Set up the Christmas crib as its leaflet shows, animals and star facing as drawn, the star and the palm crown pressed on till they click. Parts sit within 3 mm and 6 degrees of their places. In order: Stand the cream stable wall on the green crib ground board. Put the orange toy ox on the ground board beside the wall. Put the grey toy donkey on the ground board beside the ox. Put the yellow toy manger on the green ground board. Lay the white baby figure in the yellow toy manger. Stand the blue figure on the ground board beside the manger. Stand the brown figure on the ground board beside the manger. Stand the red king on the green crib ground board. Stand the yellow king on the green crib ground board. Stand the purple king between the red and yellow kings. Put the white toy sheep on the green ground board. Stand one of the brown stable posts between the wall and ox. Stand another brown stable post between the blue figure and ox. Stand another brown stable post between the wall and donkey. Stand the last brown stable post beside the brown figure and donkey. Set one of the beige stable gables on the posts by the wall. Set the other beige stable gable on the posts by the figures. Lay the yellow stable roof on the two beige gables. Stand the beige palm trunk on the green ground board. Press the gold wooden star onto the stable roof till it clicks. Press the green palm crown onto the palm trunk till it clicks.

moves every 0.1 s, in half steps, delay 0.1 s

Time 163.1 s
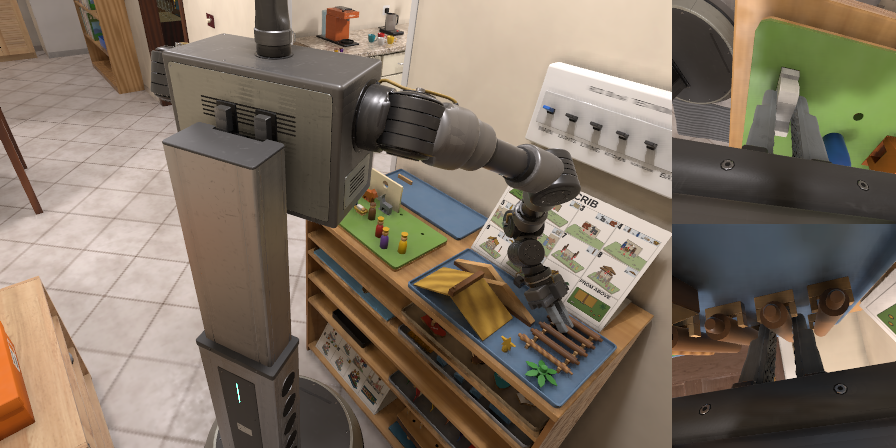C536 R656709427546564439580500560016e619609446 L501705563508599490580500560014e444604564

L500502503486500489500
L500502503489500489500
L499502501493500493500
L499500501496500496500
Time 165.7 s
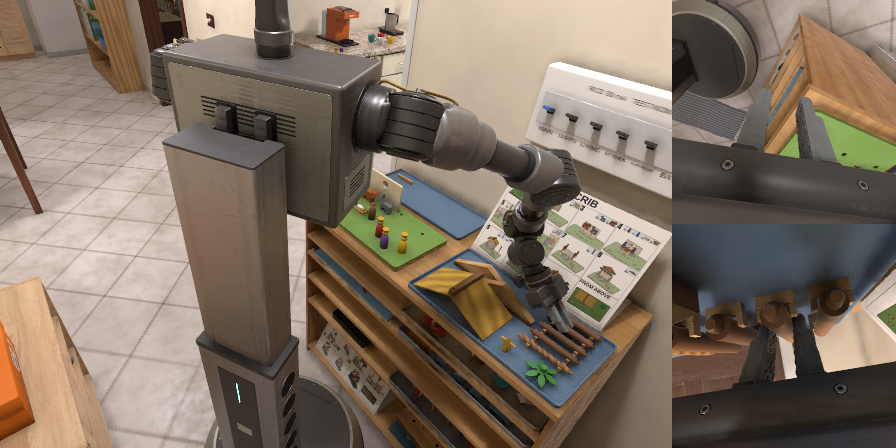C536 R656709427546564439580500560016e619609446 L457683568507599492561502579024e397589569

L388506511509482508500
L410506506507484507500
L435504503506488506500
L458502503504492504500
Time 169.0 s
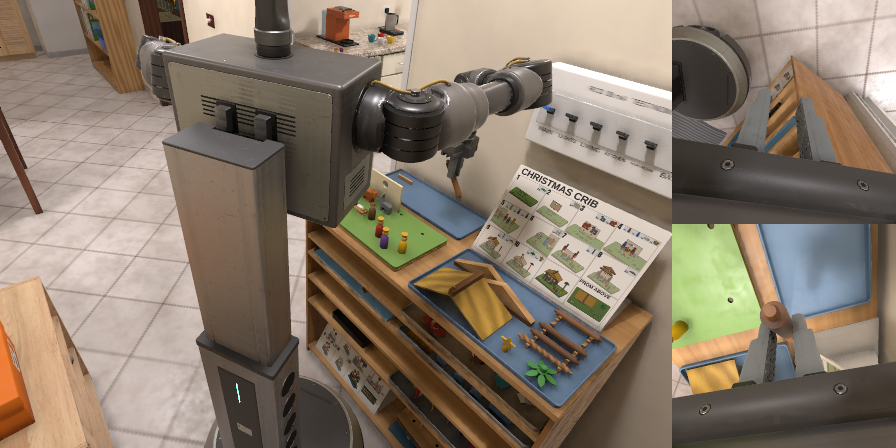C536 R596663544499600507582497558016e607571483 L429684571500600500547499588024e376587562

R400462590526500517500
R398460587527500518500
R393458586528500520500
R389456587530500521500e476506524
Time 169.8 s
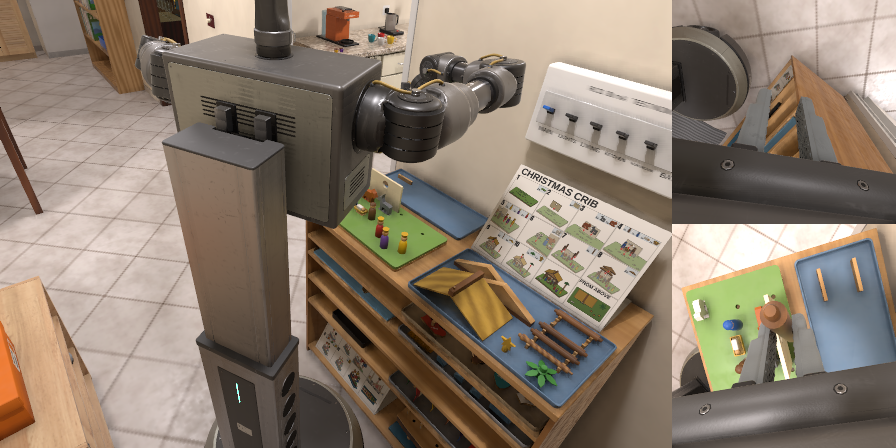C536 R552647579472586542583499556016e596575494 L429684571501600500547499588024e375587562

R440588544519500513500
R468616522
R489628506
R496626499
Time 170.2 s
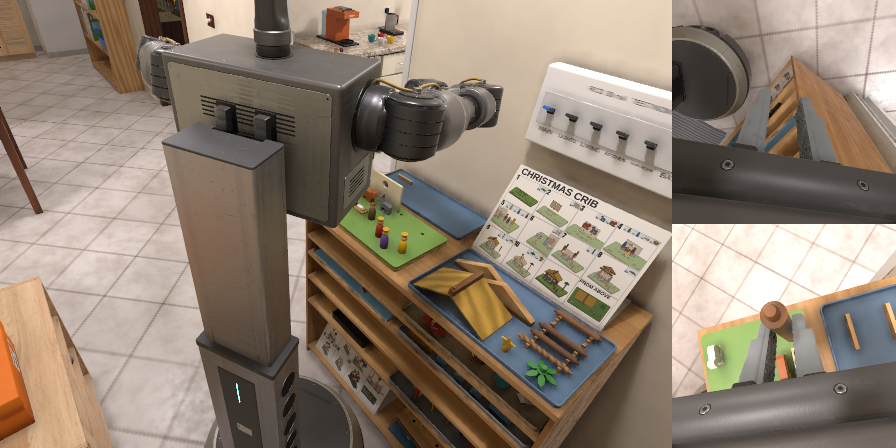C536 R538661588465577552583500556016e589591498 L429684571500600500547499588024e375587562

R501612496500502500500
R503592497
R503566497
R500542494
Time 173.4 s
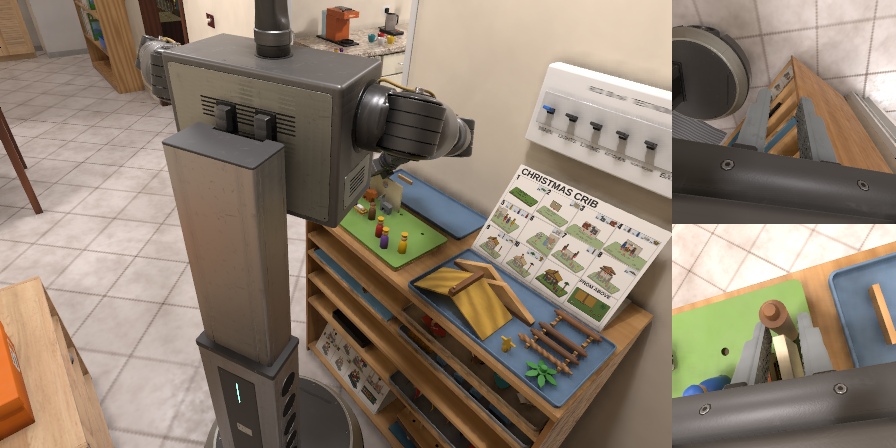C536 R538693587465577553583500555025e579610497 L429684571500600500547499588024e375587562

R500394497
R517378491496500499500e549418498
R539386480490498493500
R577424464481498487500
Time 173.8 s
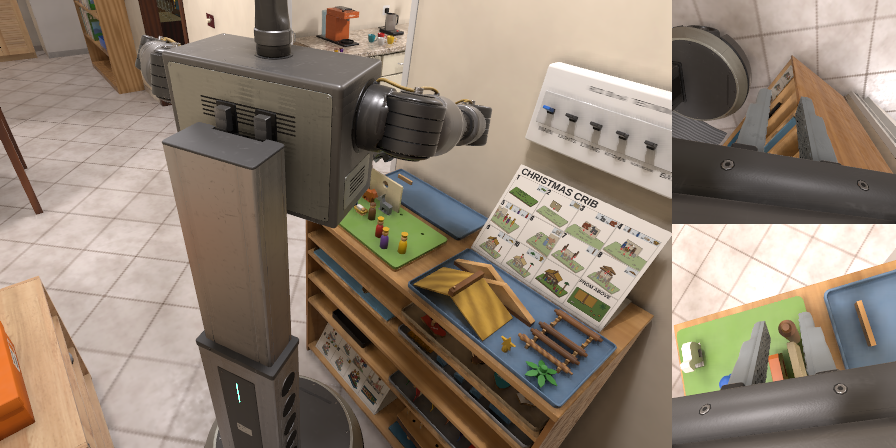C536 R538674586465578552583500555028e587599496 L429684571500600500547499588024e375587562

R611472447473498482500
R628510435467500479500
R632524428467500479500e521460490
R628532421469498480500
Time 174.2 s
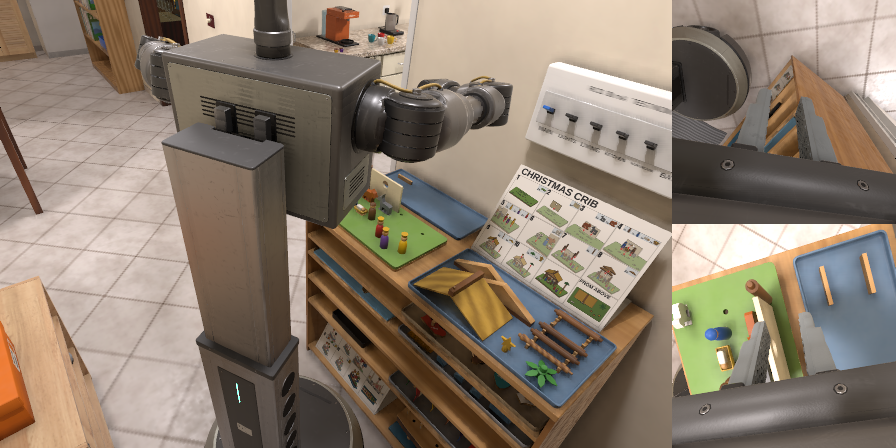C536 R558665578475588540583498556028e595586494 L429684571500600500547499588024e375587562

R624530420472498480500
R618530414474500480500
R615532408476500482500
R607528403476500485500
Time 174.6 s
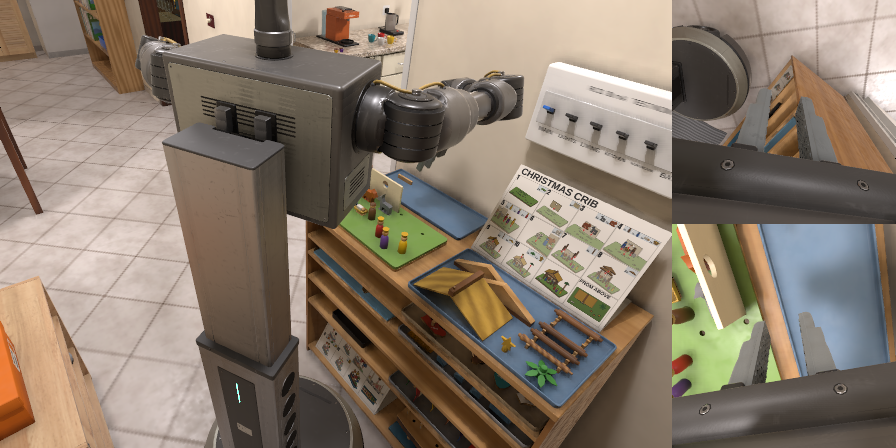C536 R583671563488597522582498557028e600582490 L429684571500600500547499588024e375587562

R604524397476500485500e531490463
R598522394479500485500e535490461
R594524390479498485500e534490457
R588522385477500486500
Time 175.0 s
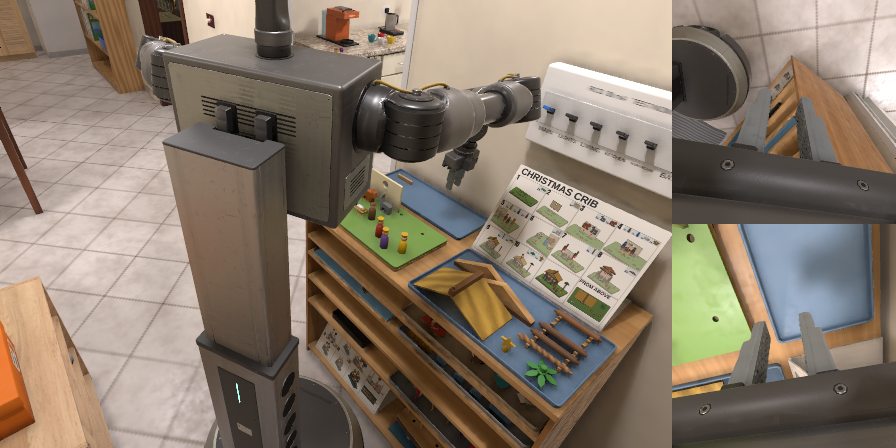C536 R605676543498600507582497558028e607581483 L429684571500600500547499588024e375587562

R582520382479500487500
R577520382480500486500
R571522379480498486500
R565520376481498487500
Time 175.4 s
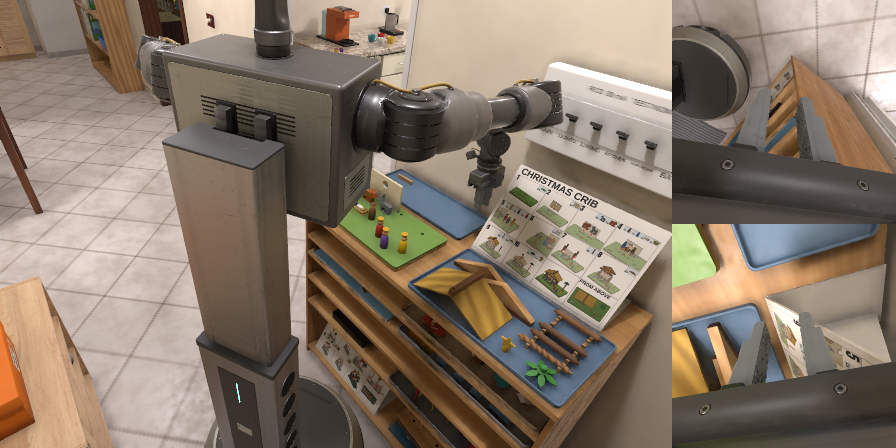C536 R622681520508599492581497558028e614580473 L429684571500600500547499588024e375587562

R564516369480500489500
R561518366479500487500e526500442
R554520368480500486500e522498449
R543520371480500486500e519504449
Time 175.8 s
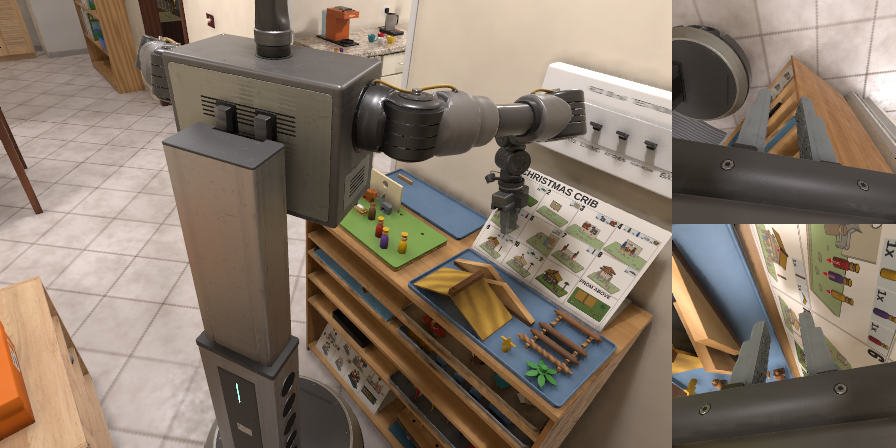C536 R636685495517596479581498559028e621581461 L429684571500600500547499588024e375587562

R536516370479500487500
R533518364477500486500
R533520361477500486500
R528524360476500485500
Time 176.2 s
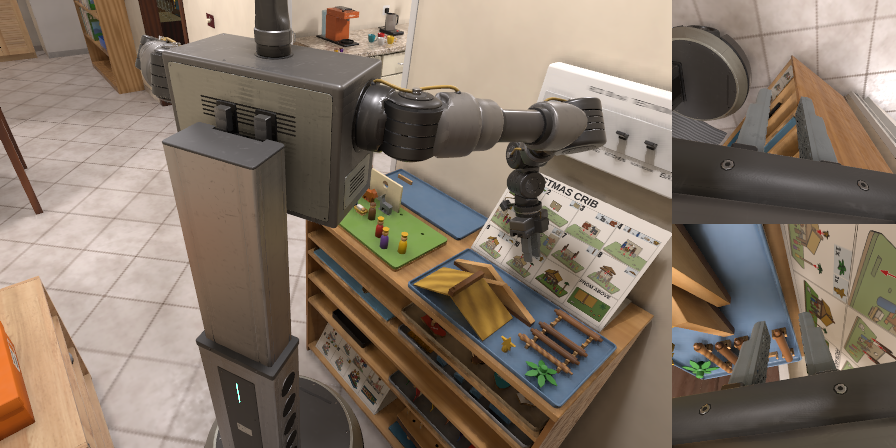C536 R645688469527590466580499560028e625582450 L429684571500600500547499588024e375587562

R524524358476498485500
R519522361477498486500e505532443
R514518371480500486500
R507516387481500487500
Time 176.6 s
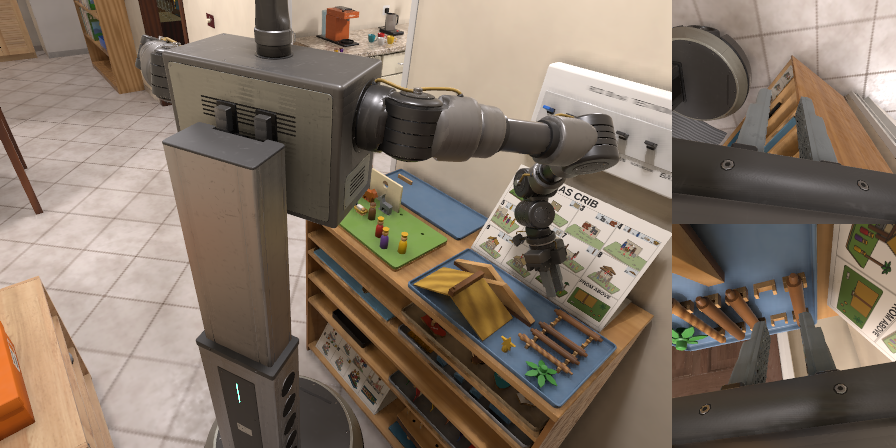C536 R651693440536581453580500560028e627588439 L429684571500600500547499588024e375587562

R505514407484500490500
R502512435487500493500e498520473
R501508459493500496500e498518479
R498504482e498512490
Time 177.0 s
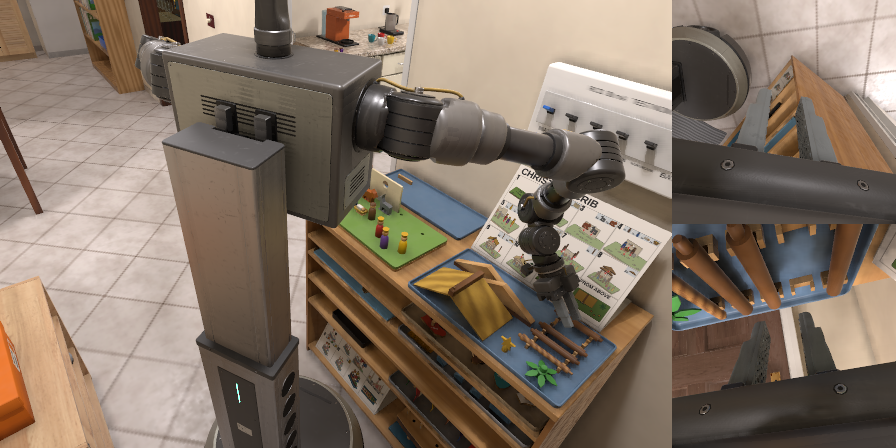C536 R653696422541573445580500560028e627593432 L429684570500600500547499588024e375587562

R499500493499500499500
hold
hold
hold
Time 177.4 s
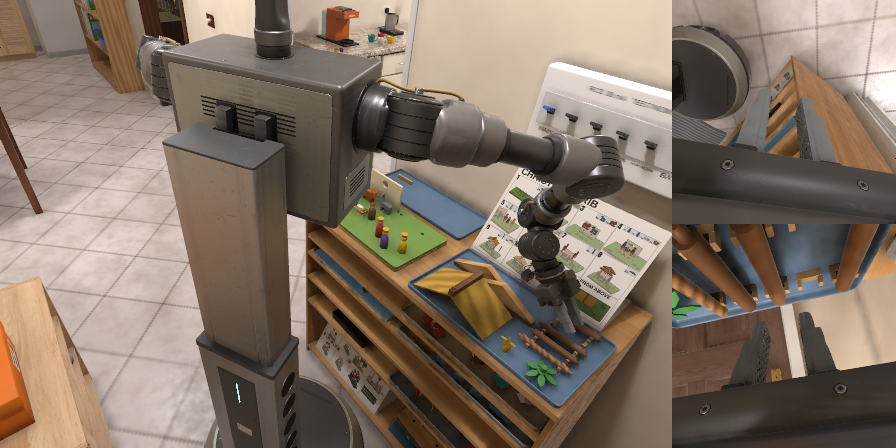C536 R653697418543571444580500560028e627594430 L429684570500600500547499588024e375587562

R497518500
R497536500
R497552500e487544510
R497556500e485548507
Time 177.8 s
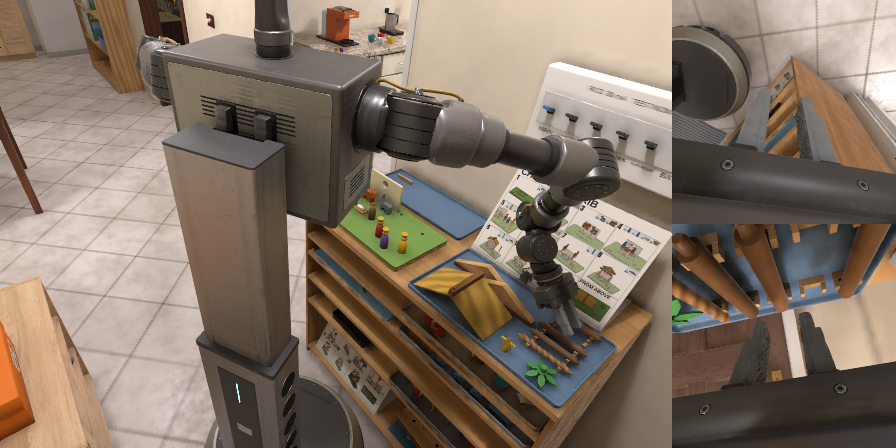C536 R652700418542571443580500560028e626596432 L429684570500600500547499588024e375587562

R497548497
R499532499
R500516500
hold
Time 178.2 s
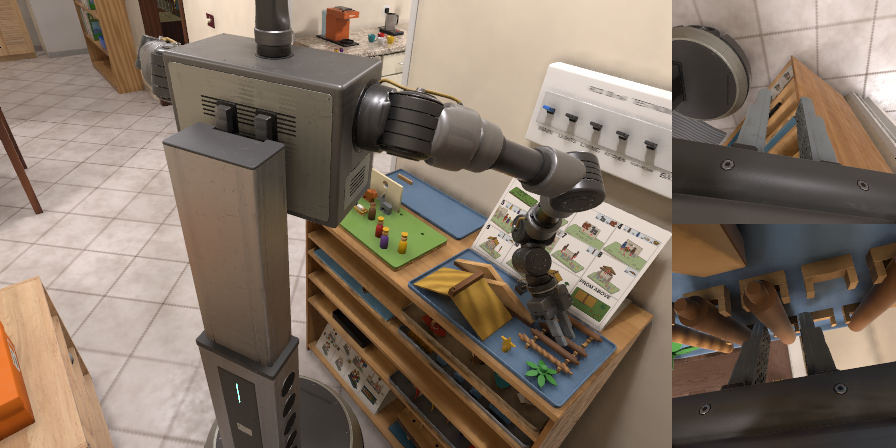C536 R652710418542571443580500560028e623604434 L429684571500600500547499588024e375587562

hold
R500498500500500500472
hold
hold
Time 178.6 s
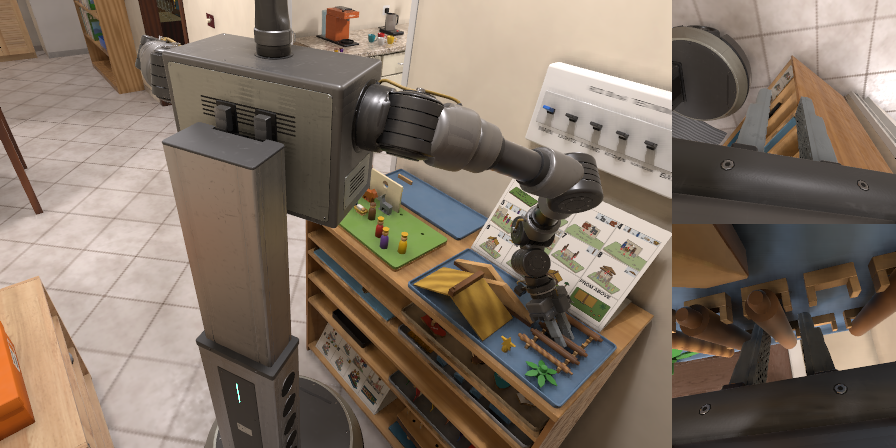C536 R652710418542571443580500560020e623605434 L429684571500600500547499588024e375587562

hold
hold
hold
R499482501
R496464507503500500500
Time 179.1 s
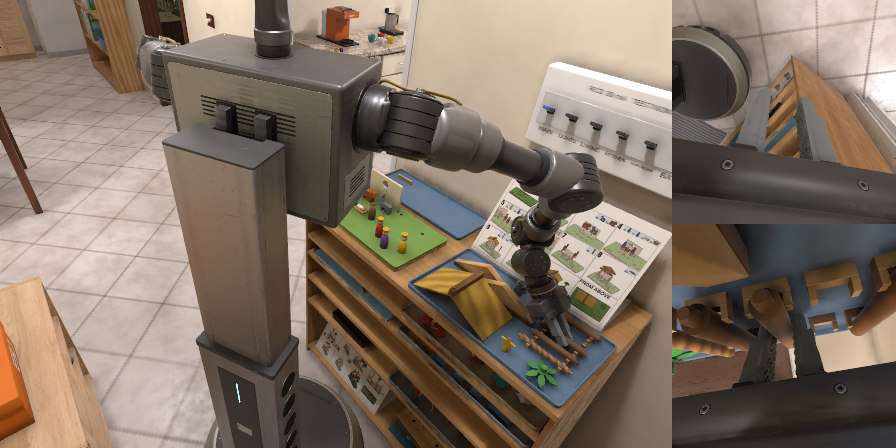C536 R652710418542571443580500560016e623605434 L429684571500600500547499588024e375587562

R486448537510502504500
R475444574516502507500
R464452611523502508500
R459466628527502510500
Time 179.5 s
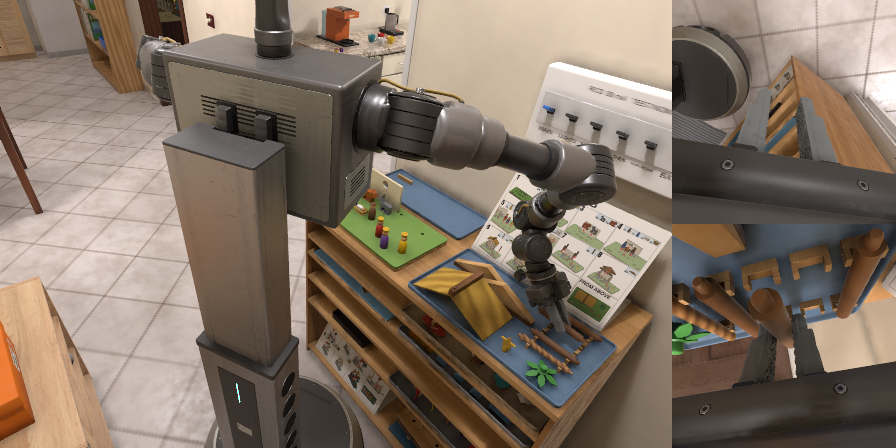C536 R649701425540575448580499560016e626597431 L429684570500600500547499588024e375587562

R455472635530502512500e503472534
R453474633530502512500
R449474629528502511500
R445474628527504512500e498474545
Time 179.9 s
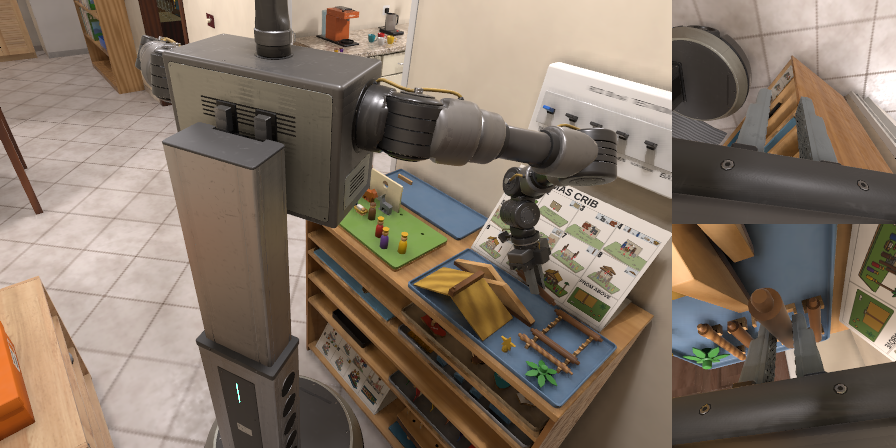C536 R640695451533587463581493558016e627591437 L429684571500600500547500588024e375587562

R439474625527504512500e496470550
R433472619527502512500e495474545
R428472617526502511500e491484547
R425470617523502511500
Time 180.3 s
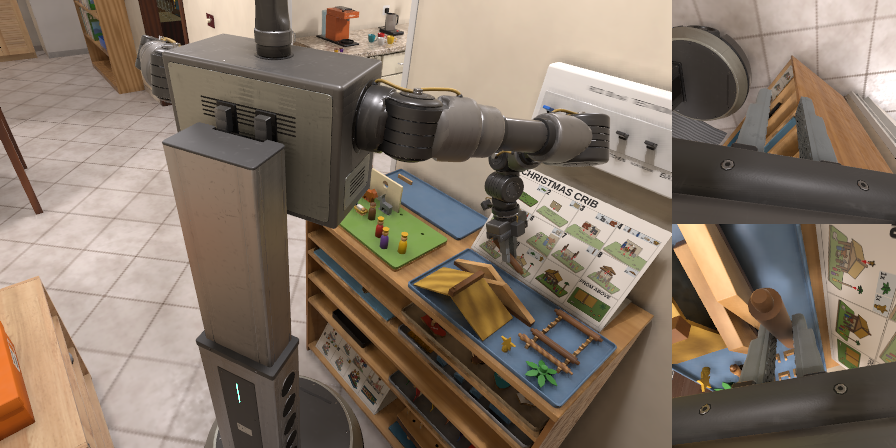C536 R627689476525595479583490555016e626586446 L429684571500600500547499588024e375587562

R420474618523502511500
R418476621524502513500
R418478618524502513500
R418480615524504513500
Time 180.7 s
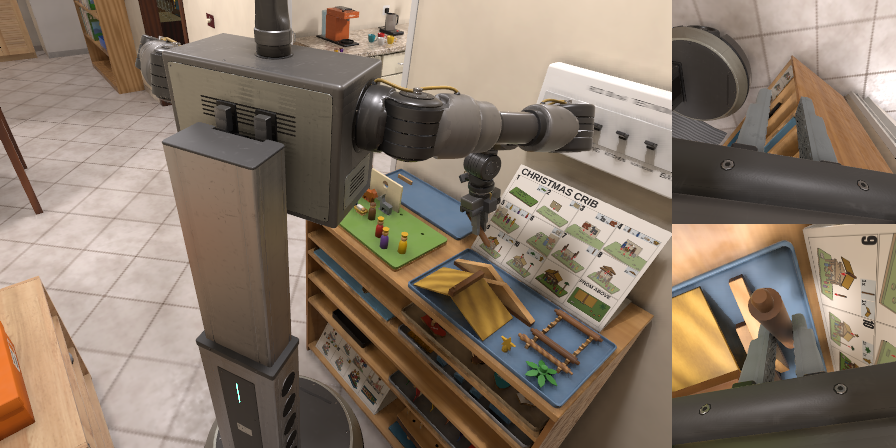C536 R612684496518598493585488552016e622585457 L429684570500600500547499588024e375587562

R416480608524504513500e476500553
R413478605524502513500e476498550
R405474603526502514500
R398474601526502514500
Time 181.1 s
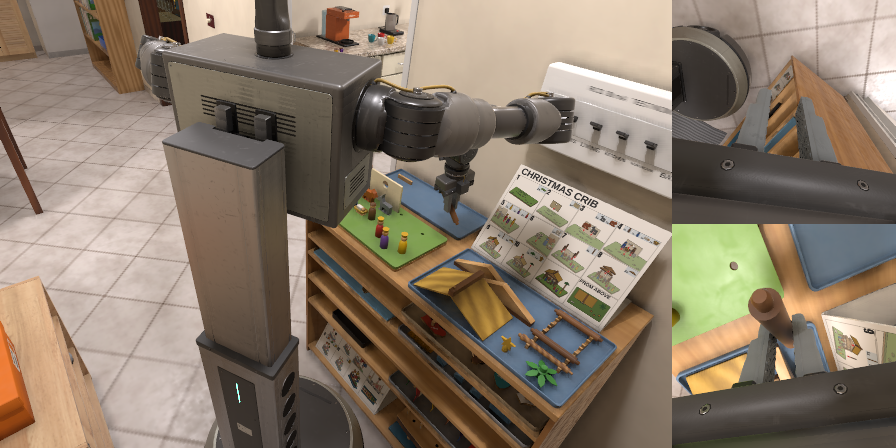C536 R593680521508599510587488548016e617585468 L429684571500600500547499588024e376587562

R395476599526502514500
R392478599526502514500
R388478594526504517500
R386478593527504518500
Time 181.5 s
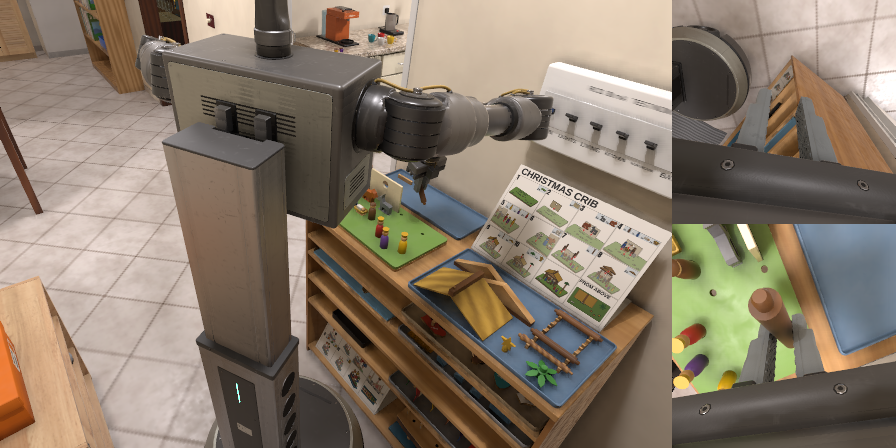C536 R574675539499597525589489545016e609588478 L429684571500600500547499588024e375587562

R386480590528502520500
R388480586530502518500e458530537
R388478583531502520500e459530533
R386478582533502521500e456536530
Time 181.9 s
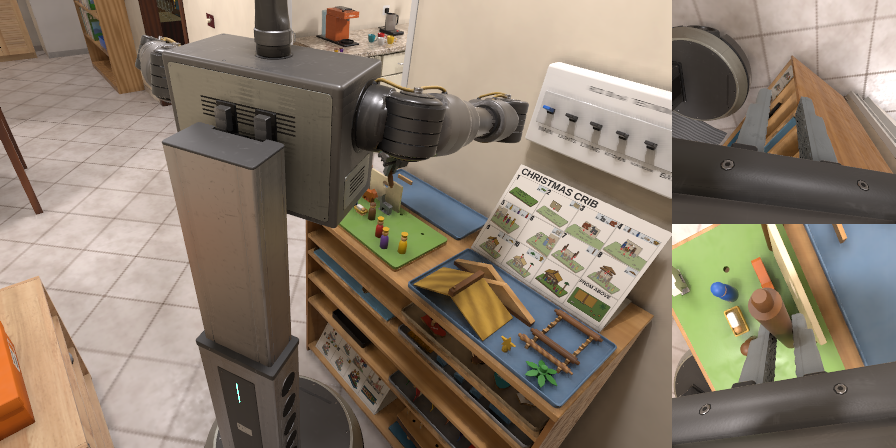C536 R547671559487589544591493541016e600594487 L429684571500600500547499588024e375587562

R390498572531502522500e456556519
R399526560528502520500e452574509
R431570539521502513500e455584498
R468602519513502507500e460580489
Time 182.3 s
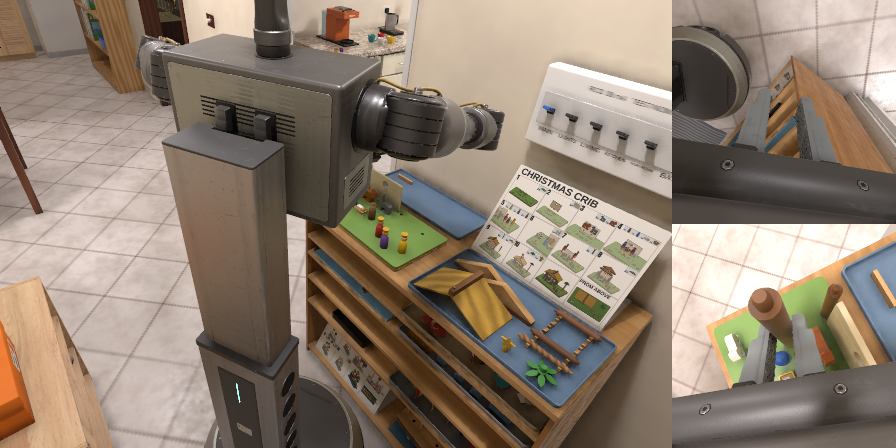C536 R524670573475575561592499539016e590604492 L429684571500600500547499588024e375587562

R492608503e469568486
R497588497e472550489
R499560496
R499536496
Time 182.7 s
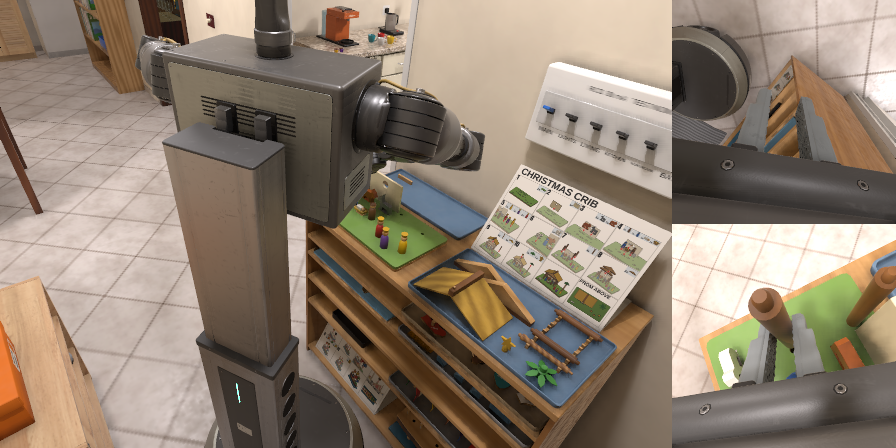C536 R519689576473571565593501538016e583618490 L429684571500600500547499588024e375587562

R500518497
R501506499
hold
hold
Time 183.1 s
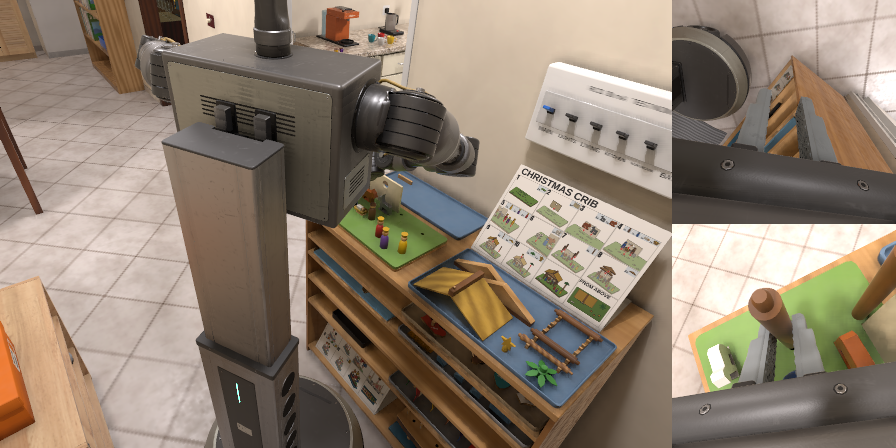C536 R519694575473571565593500538016e581620489 L429684571500600500547499588024e375587562

hold
R500506497
R499512493
R499514493
R500514497
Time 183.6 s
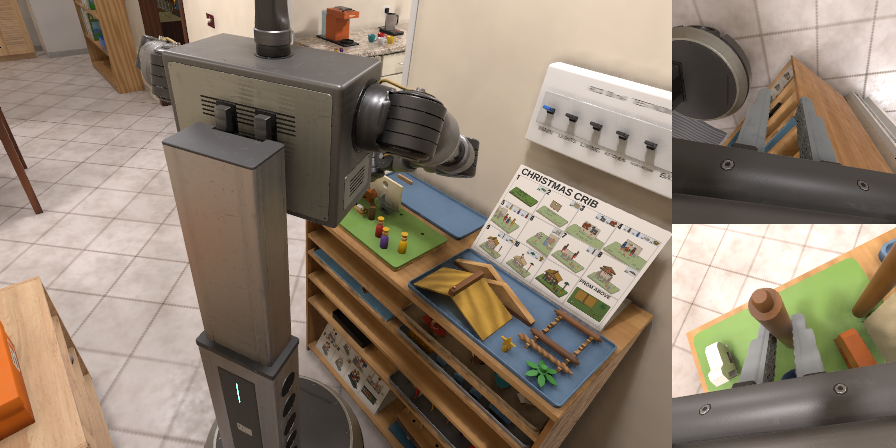C536 R519695575473571565593500538016e581621489 L429684571500600500547499588024e375587562

R500512500
R500512500
R501508499
R501506499
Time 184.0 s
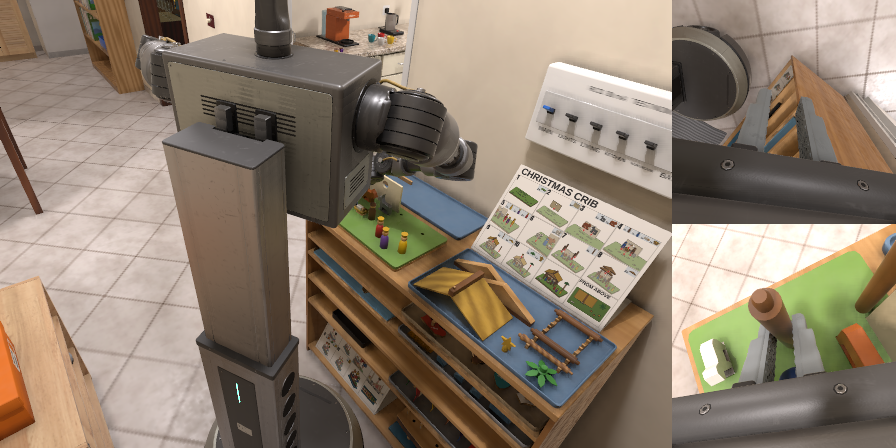C536 R519698575473571565593500538016e580623488 L429684571500600500547499588024e375587562

hold
hold
R501502499500500500515
R501502499500500500508
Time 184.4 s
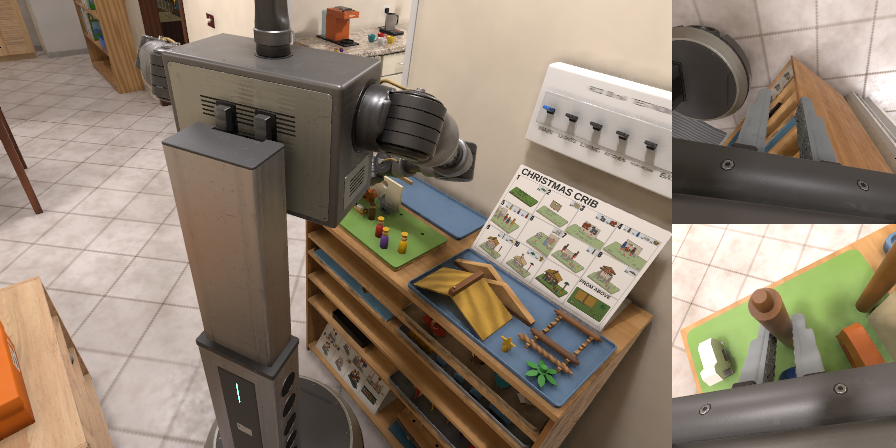C536 R519698575473571565593500538016e580623488 L429684570500600500547499588024e375587562

hold
hold
hold
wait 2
R500482500
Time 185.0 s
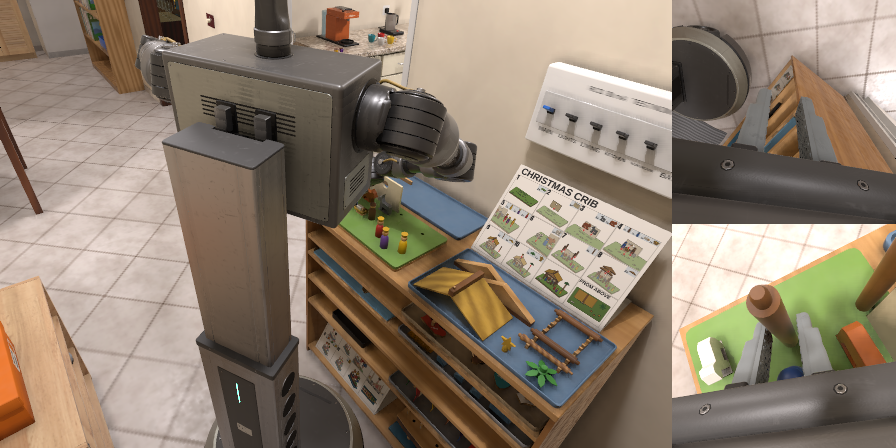C536 R519699574473571565593500538024e580623488 L429684571500600500547499588024e375587562

R500460500
R499420501e528456511
R494390500e534438517
R497366500499500499500e536424521
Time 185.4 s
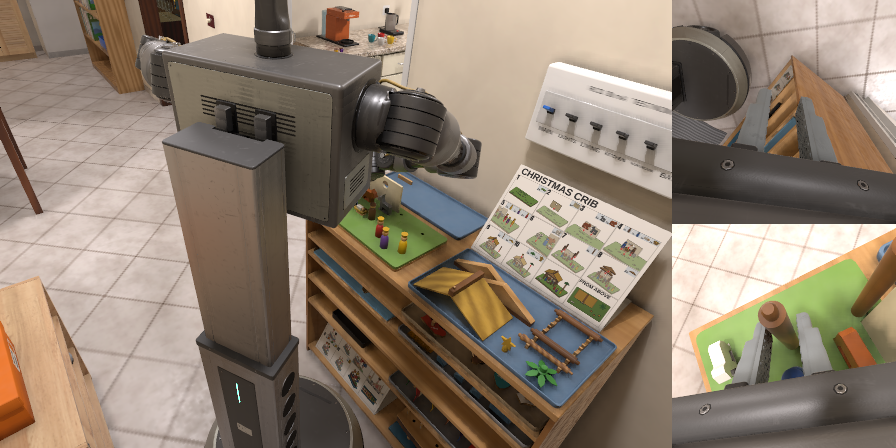C536 R519691574473571565593500538024e583619489 L429684571500600500547499588024e375587562

R506370494496500499500e534418519
R537392471487498493500e543416508
R573426446480498486504e552416492
R604476428473498482500
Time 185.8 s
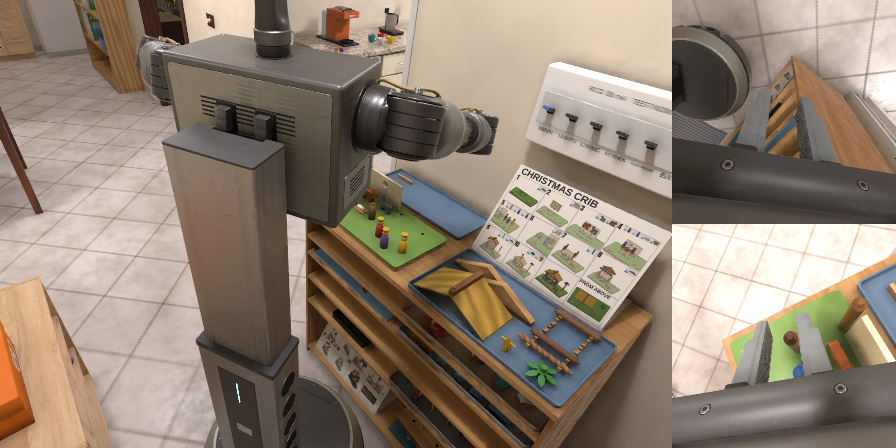C536 R521666572474573563592499538024e591603492 L429684571501600500547499588024e375587562

R619514418469496480500
R624536411467496479500
R621538408469496480500e549468456
R616534404470498482500
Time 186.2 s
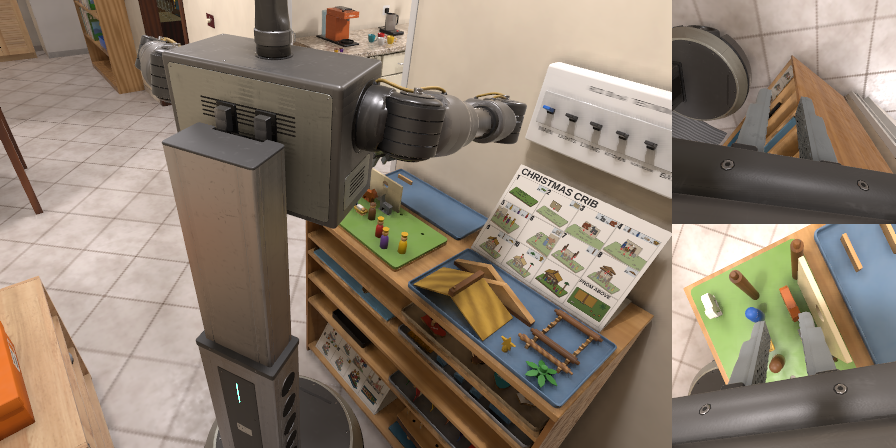C536 R544665558484586548591494541028e602594486 L429684570500600500547499588024e375587562

R615526400470498482500
R609526397472496483500
R605528399474496483500
R601532397474496486500e536488443
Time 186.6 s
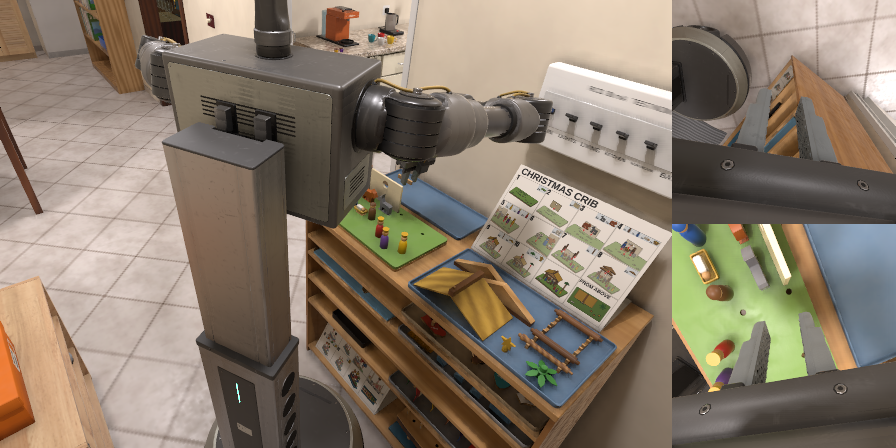C536 R567671539495595531589490544028e611589476 L429684571501600500547499588024e375587562

R599530399474498486500e535488442
R595526397476498487500e531488443
R592526394477498486500e528490443
R587524389477496486500
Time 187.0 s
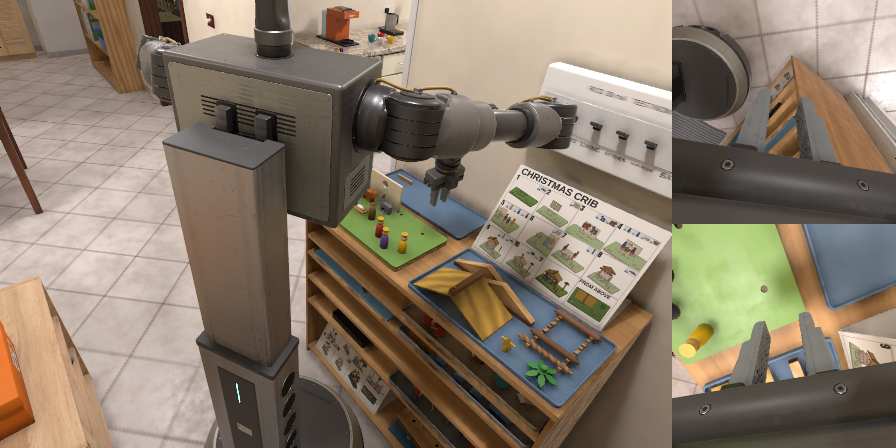C536 R588677519504599515587489548028e619587464 L429684571500600500547499588024e375587562

R582524388477496489500
R580524388477498489500
R580524388477498489500e516488449
R577522385477498489500e515482450
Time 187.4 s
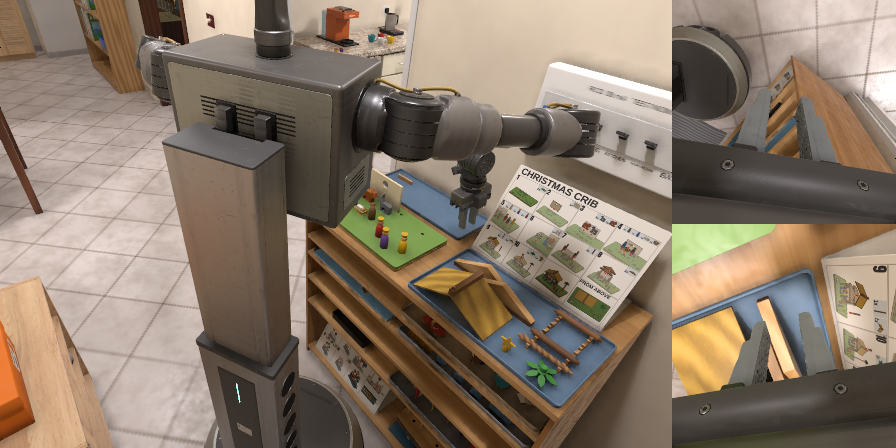C536 R606682497513599500585489551028e624586451 L429684571500600500547499588024e375587562

R577520379477498489500e514490443
R572524372474498489500e512502439
R568526368474496489500e509506439
R561526364474496489500e507506442
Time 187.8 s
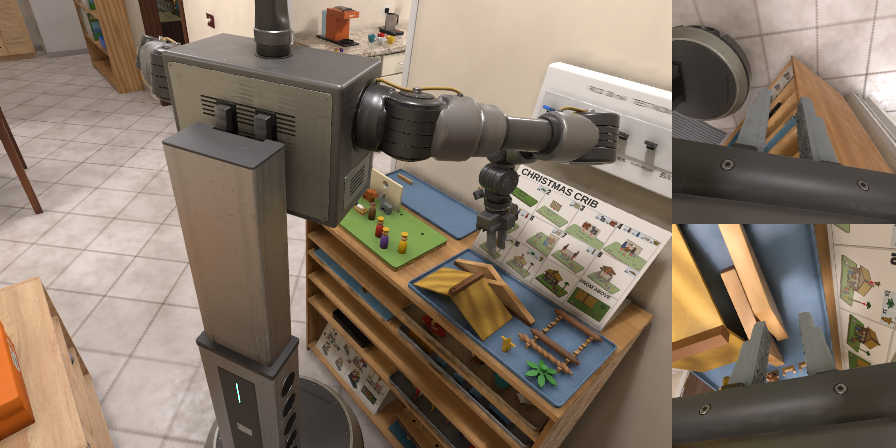C536 R622686474521597485584491554028e627584440 L429684571500600500547499588024e375587562

R554524362474496489500
R548526362474498489500
R545528360473498488500
R540526365473498488500
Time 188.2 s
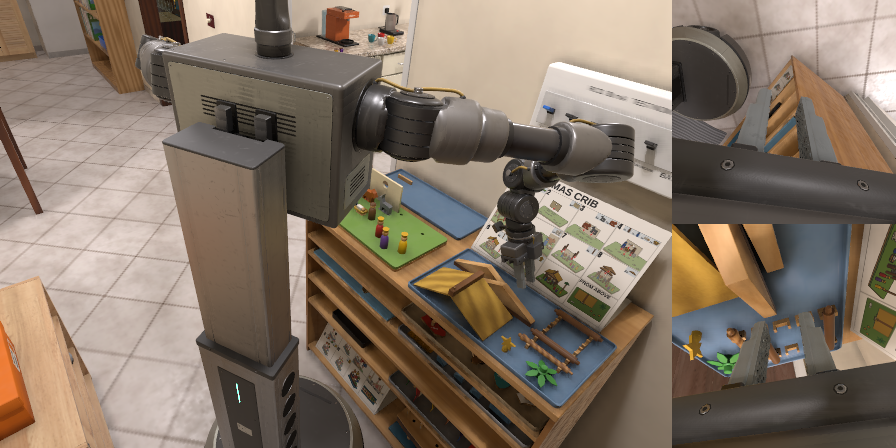C536 R634692446528591469582494558028e629586428 L429684571500600500547499588024e375587562

R534522377473496490500
R529518394477498492500
R525514415482498493500
R516508440487498493500
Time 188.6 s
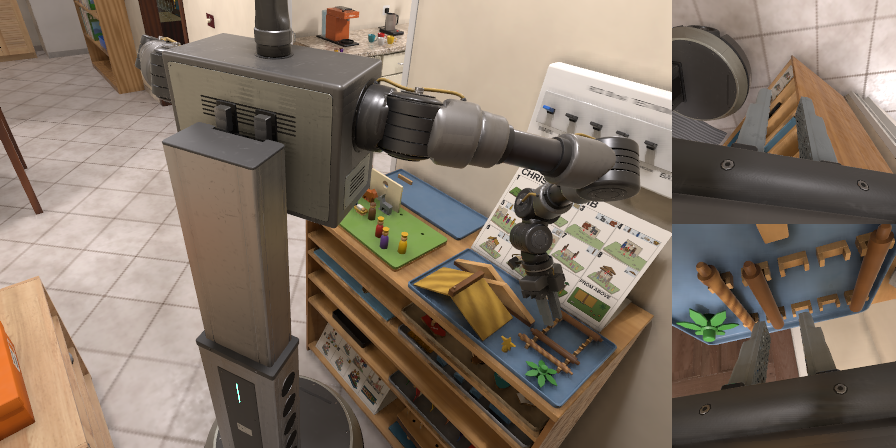C536 R642697421536581454580499560028e628590421 L429684570500600500547499588024e375587562

R508504460490498496500
R504500482
hold
hold
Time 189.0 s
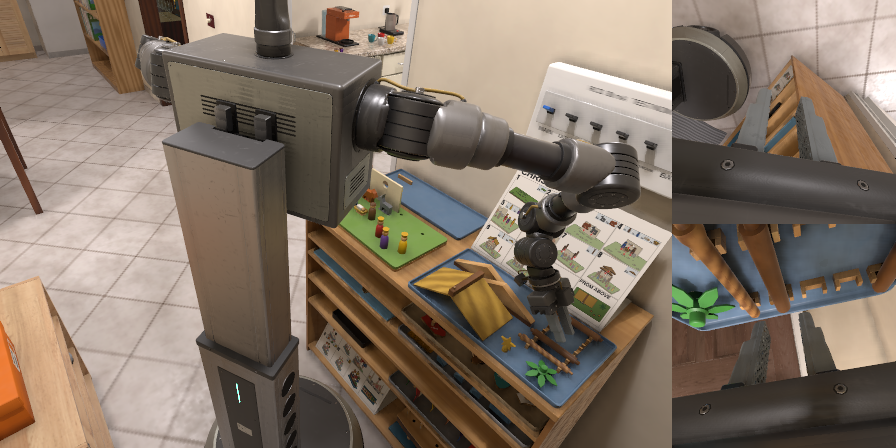C536 R645698412539577449580501561028e628592419 L429684571500600500547499588024e375587562

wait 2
R497516500
R494532500500502500500
R497548500e492538514
R501554501
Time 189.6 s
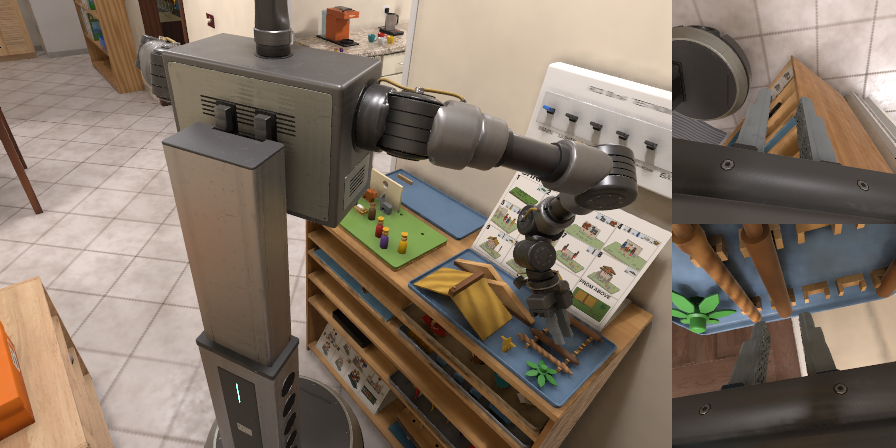C536 R644701412538577449580500560028e627594420 L429684570500600500547499588024e375587562

R501546499
R500532500
R499516499
hold
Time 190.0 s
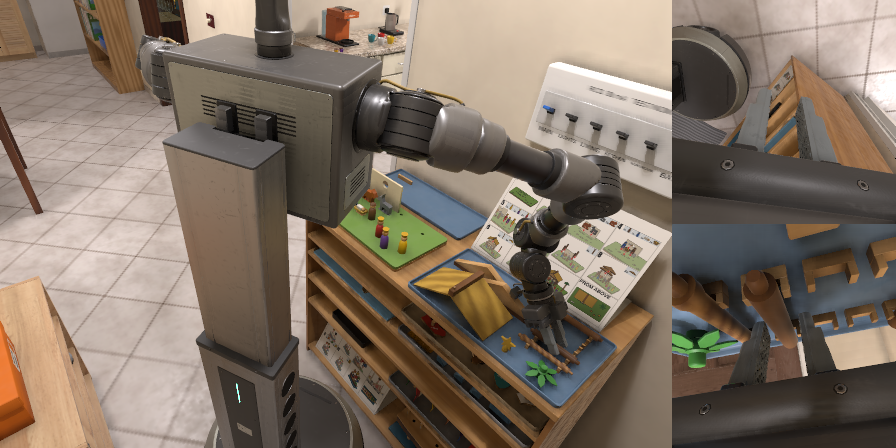C536 R645710412538577448580501560028e625601423 L429684571500600500547499588024e375587562

hold
R500498500501500499472
hold
R500500500500500500500
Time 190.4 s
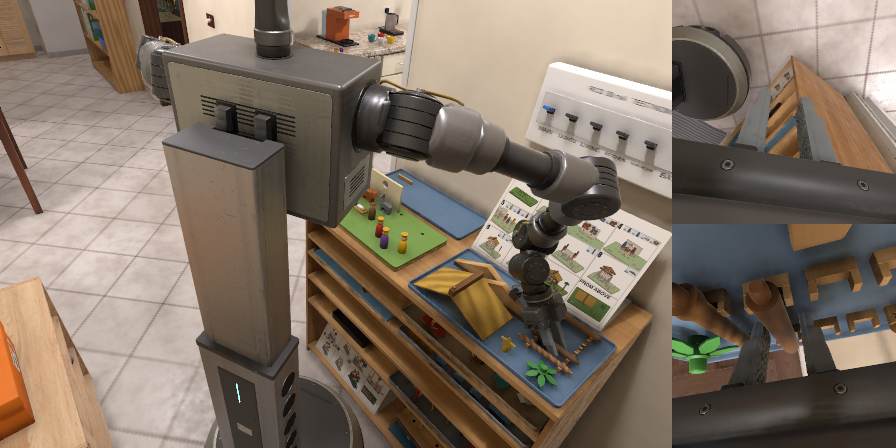C536 R645711412538577449580500560025e625601423 L429684571500600500547499588024e375587562

hold
hold
hold
R499484499
R497464500
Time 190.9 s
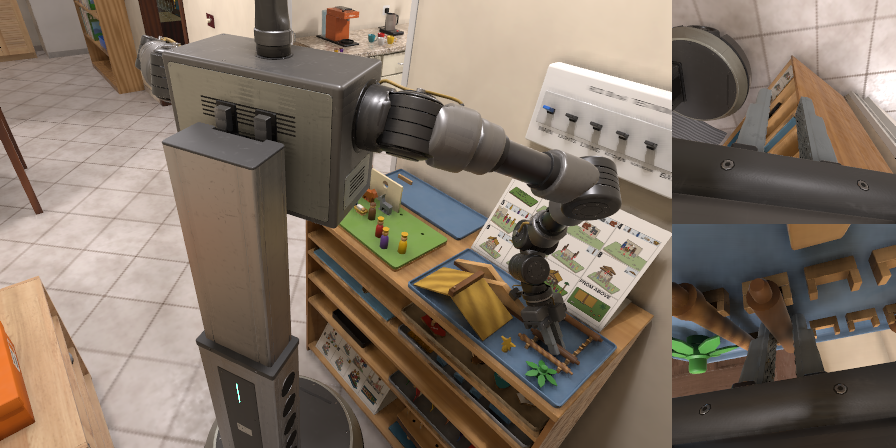C536 R644711412538577449580500560016e625601423 L429684571500600500547499588024e375587562

R494432509501500501500
R492408523506500503500
R486408554513500510500
R480426586521500515500
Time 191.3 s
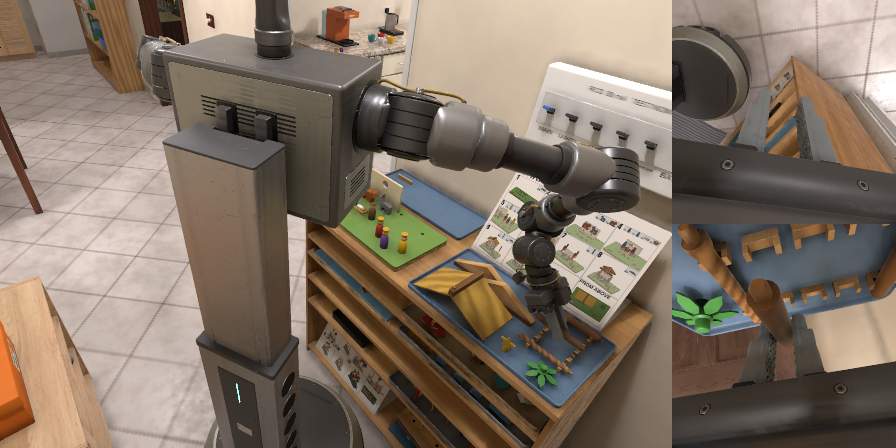C536 R643696415537579451580500560016e627593417 L429684571500600500547499588024e375587562

R474452615527500521500
R467474630528500522500
R462488639531500522500e505486535
R457492640531500522500
